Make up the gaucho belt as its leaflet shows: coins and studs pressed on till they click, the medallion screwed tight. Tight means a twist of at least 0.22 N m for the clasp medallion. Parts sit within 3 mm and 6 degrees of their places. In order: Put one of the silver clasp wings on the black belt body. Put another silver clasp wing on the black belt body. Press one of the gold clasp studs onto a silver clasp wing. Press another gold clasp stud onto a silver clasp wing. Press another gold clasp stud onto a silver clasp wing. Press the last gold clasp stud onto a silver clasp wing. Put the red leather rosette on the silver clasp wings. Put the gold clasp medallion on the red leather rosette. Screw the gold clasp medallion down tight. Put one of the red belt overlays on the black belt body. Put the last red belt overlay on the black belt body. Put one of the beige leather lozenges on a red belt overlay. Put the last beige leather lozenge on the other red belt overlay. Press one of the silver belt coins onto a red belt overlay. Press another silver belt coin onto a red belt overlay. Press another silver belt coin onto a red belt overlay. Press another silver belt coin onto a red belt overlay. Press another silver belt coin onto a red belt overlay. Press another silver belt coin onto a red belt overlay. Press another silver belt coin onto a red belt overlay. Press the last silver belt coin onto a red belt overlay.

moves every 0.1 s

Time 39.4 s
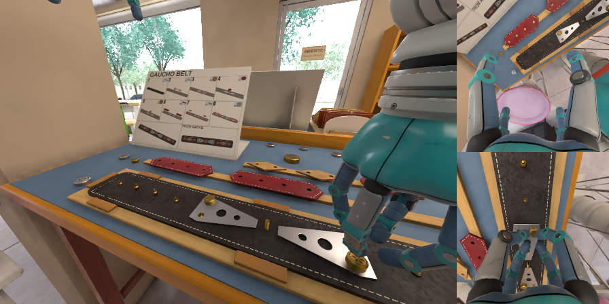C522 R535536277500600500409500459021t500483623i517500623m500517623r484500623e607485270 L455470314500600500598500481126t500573623i573500623m500427623r427500623e393449296

R522493513m500511500
R534497518
R542497522
R546497525
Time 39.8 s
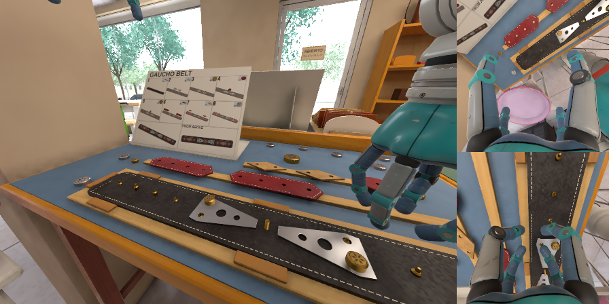C522 R551535286500600500409500459039t500474624i526500623m500526623r474500623e617482263 L455470314500600500598500481126t500573623i573500623m500427623r427500623e393449296

R547497527
R548498528
R547499528
R546499528
